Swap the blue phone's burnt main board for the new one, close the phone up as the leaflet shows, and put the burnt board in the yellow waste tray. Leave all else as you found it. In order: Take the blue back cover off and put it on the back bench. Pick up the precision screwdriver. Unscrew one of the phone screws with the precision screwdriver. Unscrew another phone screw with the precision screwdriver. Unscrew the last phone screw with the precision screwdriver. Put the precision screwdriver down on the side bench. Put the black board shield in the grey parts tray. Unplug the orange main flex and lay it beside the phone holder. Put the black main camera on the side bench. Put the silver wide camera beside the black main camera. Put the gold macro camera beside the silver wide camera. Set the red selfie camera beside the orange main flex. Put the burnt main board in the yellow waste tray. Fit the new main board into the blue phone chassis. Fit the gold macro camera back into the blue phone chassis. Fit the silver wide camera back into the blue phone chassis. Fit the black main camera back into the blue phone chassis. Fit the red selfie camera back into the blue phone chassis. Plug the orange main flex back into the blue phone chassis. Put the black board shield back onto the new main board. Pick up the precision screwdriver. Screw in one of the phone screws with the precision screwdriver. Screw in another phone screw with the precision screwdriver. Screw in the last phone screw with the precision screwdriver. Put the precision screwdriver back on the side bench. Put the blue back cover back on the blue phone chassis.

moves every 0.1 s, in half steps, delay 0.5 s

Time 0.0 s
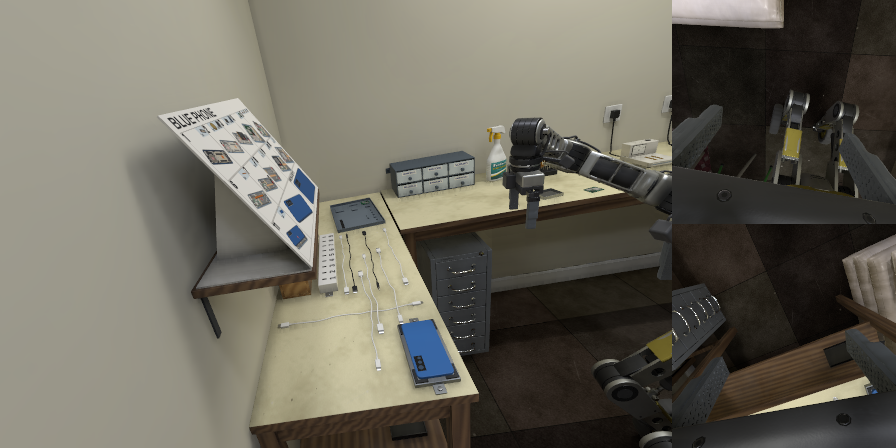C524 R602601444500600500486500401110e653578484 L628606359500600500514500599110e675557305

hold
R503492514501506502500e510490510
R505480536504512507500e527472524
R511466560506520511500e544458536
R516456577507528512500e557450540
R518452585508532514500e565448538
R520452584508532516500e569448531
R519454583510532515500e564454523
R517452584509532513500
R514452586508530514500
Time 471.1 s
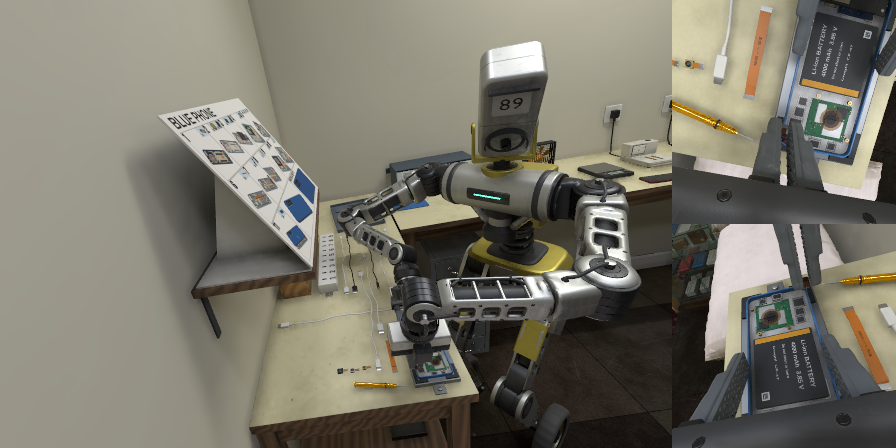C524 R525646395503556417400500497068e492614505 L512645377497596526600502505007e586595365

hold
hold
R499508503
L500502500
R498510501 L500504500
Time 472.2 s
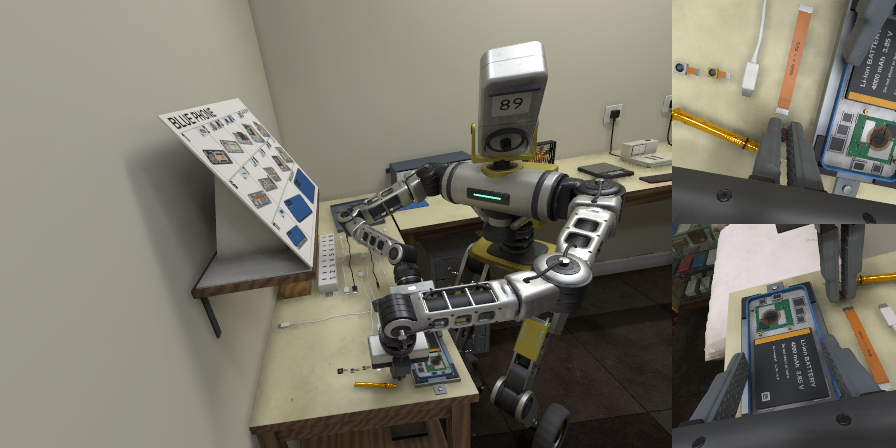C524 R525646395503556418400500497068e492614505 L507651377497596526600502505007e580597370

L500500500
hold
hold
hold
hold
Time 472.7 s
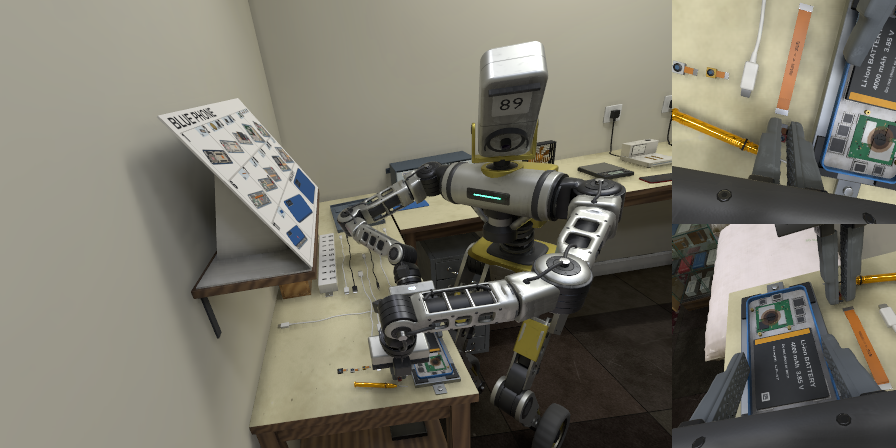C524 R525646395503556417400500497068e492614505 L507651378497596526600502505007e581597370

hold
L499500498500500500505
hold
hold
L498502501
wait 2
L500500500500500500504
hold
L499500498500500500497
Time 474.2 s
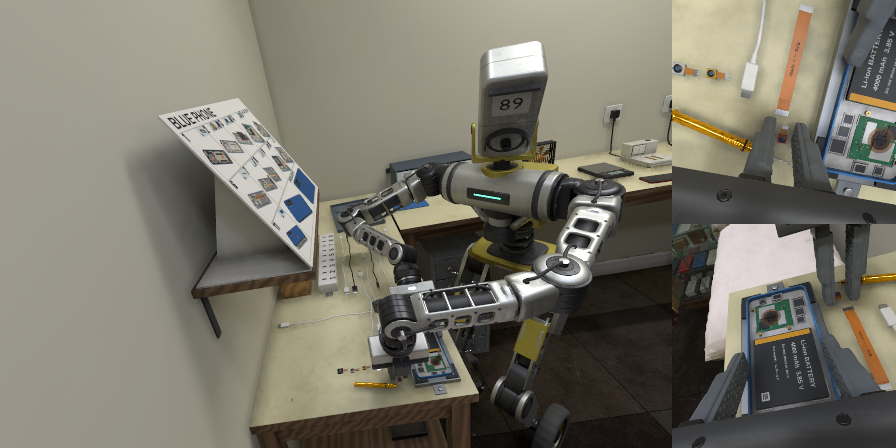C524 R525646395503556417400500497068e492614505 L507651378497596526600502505016e580597370

R503498489491498500473 L517468502500500500512
R506498481488498499500 L534470504
R506498474487500500480 L552474509502500499511
R507500471488500499500 L566484513505500497500
R507504476491498500481 L570492517507500496510
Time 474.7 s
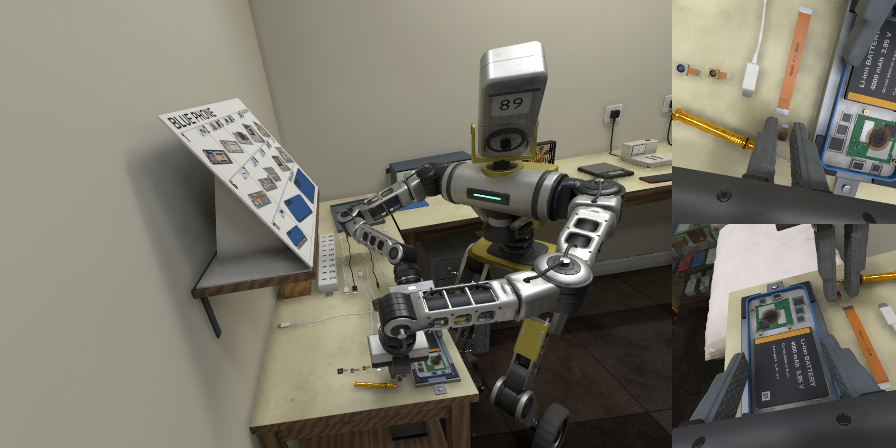C524 R525646395503557418400500497060e492614505 L507649378497596526600502505018e581596369

R504506482 L556498516505500497500
R501504486 L536504512505500497500e532502483
R501504488 L519508510
R502504492 L510508506
R501502497
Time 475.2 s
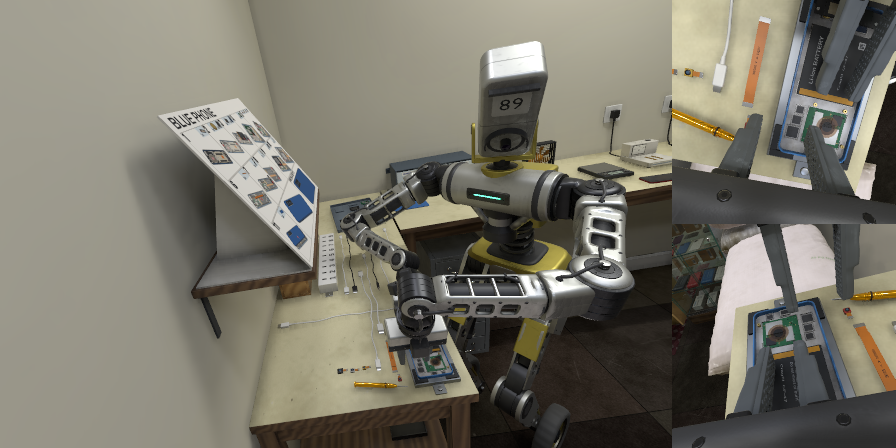C524 R527646389504548412400500496004e495620502 L520642380498596528600501505051e595596359

hold
hold
hold
R499500498
hold
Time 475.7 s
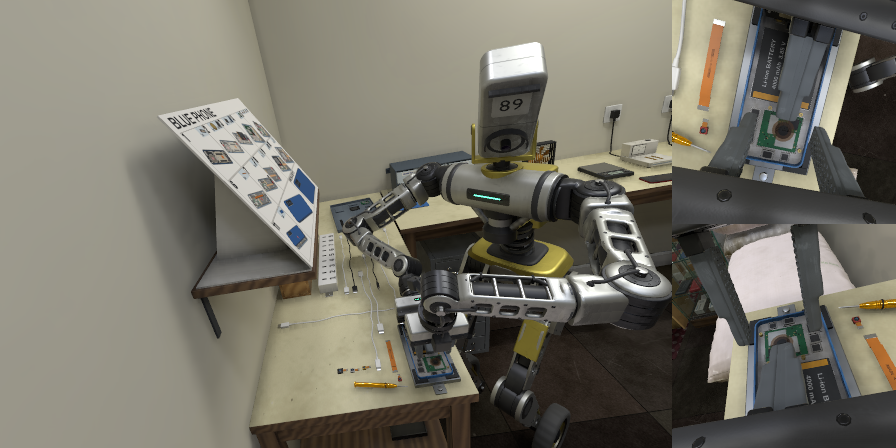C524 R527647385504547412400500495000e496621500 L528643383499595531600500505051e600597356

R501502497
R501502497
hold
R499500498
hold
R499502498
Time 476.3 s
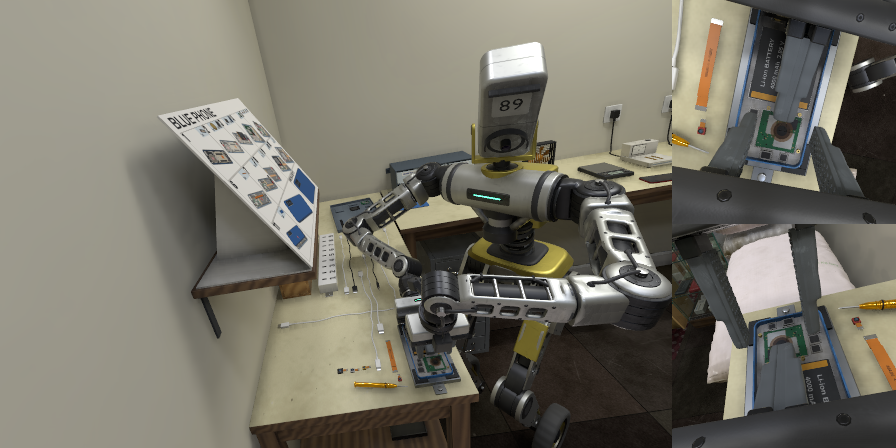C524 R527647385504547412400500495000e496621500 L528643383499595531600499505051e600597356

hold
hold
R500500500
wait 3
R499500498
R501500497
R501500497
R500500496
hold
R501500497
hold
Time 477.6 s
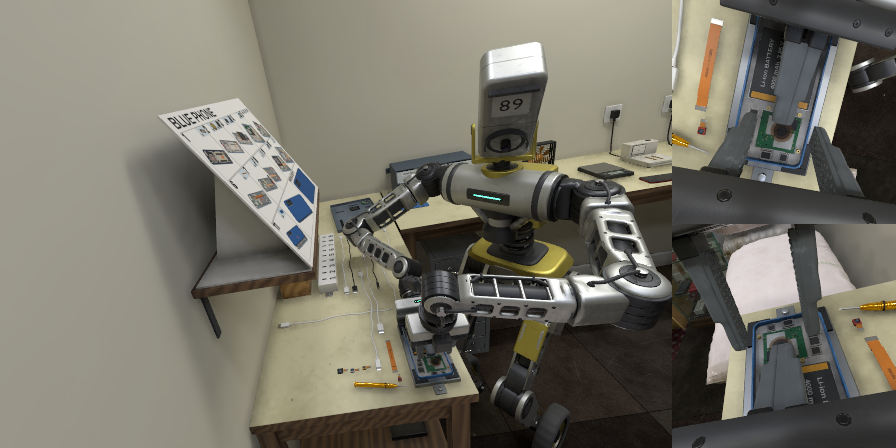C524 R527647384504547412400500495000e496621499 L528643383499595531600499505051e600597356

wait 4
R501498497
hold
hold
R500496496
hold
R501496497
hold
hold
hold
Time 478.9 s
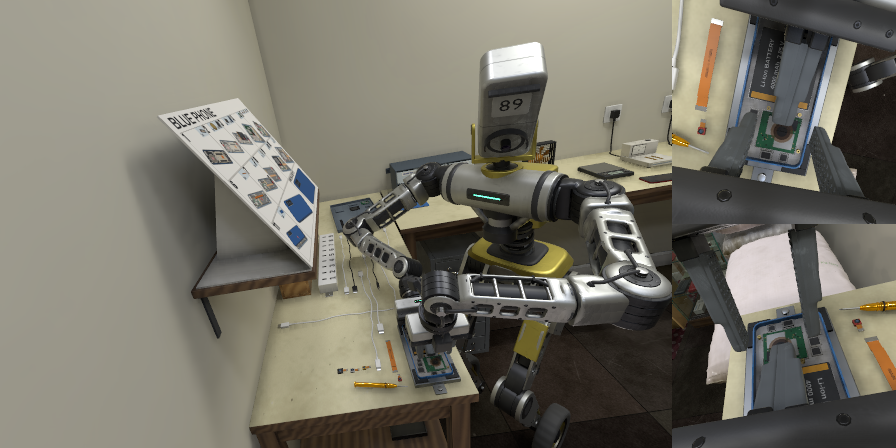C524 R527647384504547412400500495000e496621499 L528643383499595531600499505051e600597356

R501498497
hold
R501496497
hold
R501496497
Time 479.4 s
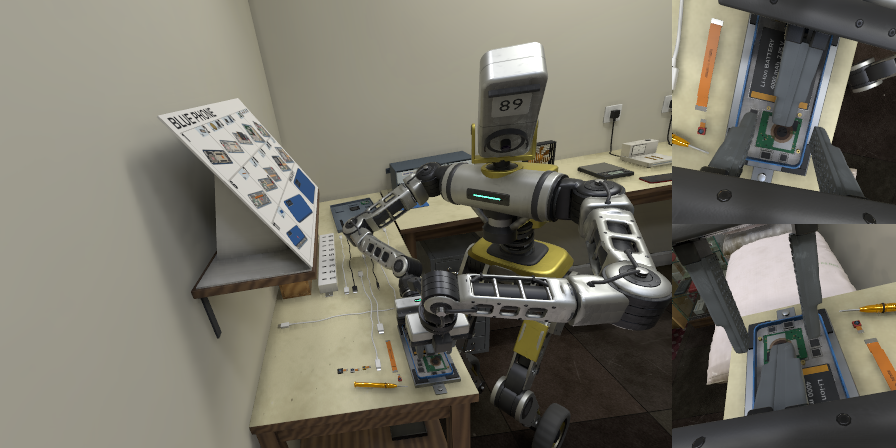C524 R527646384504547412400500495000e496621499 L528643383499595531600499505051e600597356

hold
R501496497
hold
R501498497
R501498497
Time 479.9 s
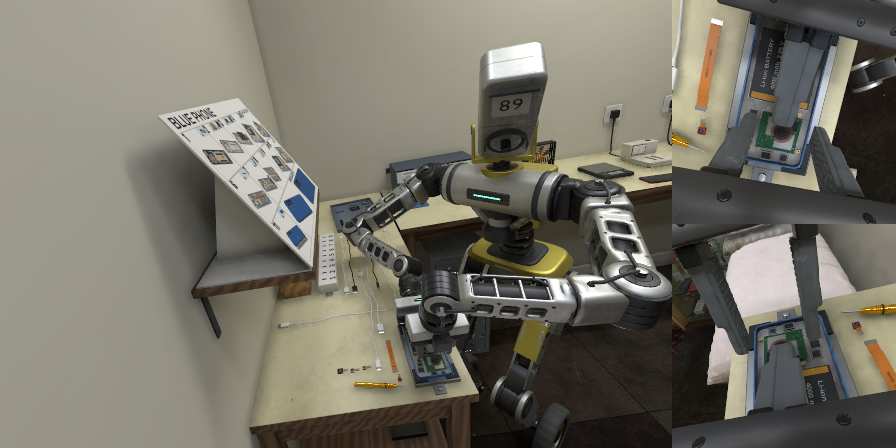C524 R527646384504547412400500495000e496620499 L528643383499595531600499505051e600597356

R501496497
hold
R501498497
R501498497
hold
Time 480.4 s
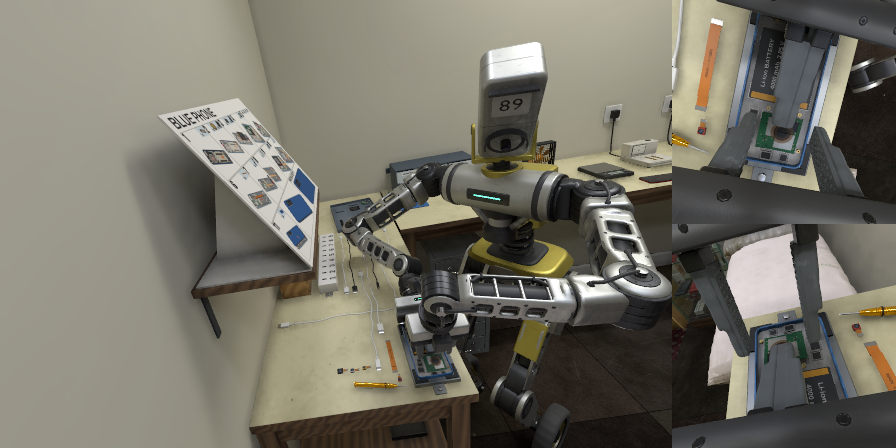C524 R527645384504547412400500495000e495620499 L528643383499595531600499505051e600597356

hold
hold
L500502500492500502503
L497502499485500501500
L497502499477500499495
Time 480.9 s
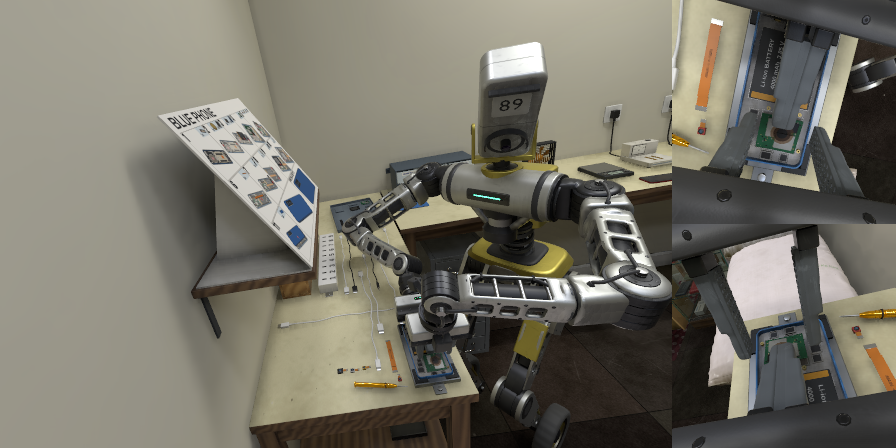C524 R527644384504547412400500495000e495620498 L528643383499595531600499505051e600597356

L497504499472500499500
L498506496475500500500
L500506496479500500500
L500508496484502500500
L500510496490500498500
